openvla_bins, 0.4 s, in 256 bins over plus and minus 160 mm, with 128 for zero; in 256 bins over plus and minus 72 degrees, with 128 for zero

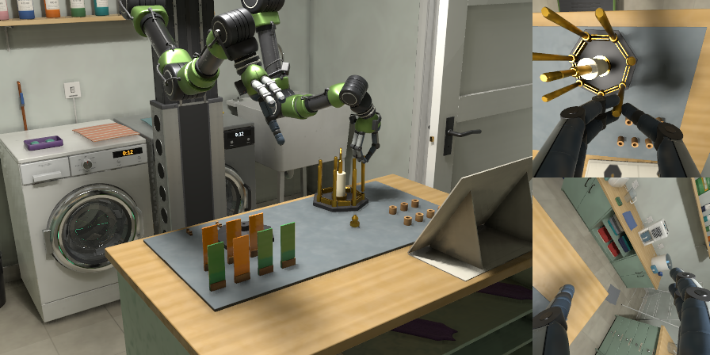R 24 -123 1223, 41 78 -47, -8 -48 -87, 126, tips 0 -75 146, 12 74 147, -12 74 147. L 325 -65 1886, -5 95 30, 88 -10 47, 1, tips 0 8 145, 12 -11 147, -12 -9 147. Base. Camera 1573, -2 -95 -32

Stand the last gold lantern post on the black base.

128 128 128 128 128 128 255 128 128 128 128 128 128 128 128 128 128 131 128 128 127 130 0 128 128 128 128 128 128 128 128 128 128 128 128
